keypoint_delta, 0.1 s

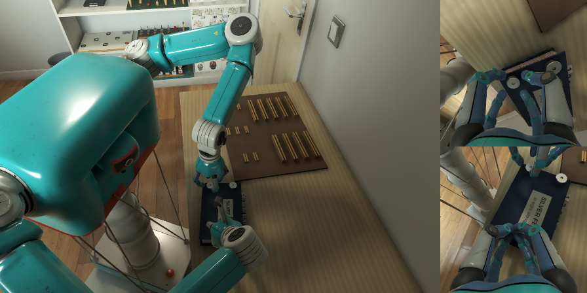R -7 715 349, -27 76 59, 86 46 -20, 5, tips 0 -9 124, 9 0 123, 0 9 123, -9 0 123. L -30 718 505, 0 100 0, 94 0 35, 39, tips 0 26 123, 25 0 123, 0 -26 123, -26 0 123. Base. Camera 1549, 0 74 67, 100 0 0

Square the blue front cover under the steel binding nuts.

R500501500504502499496497501t500500500i500500500m500500500r500500500 L500505498504501502495501499t500500500i501500500m500500500r499500500 B500500500
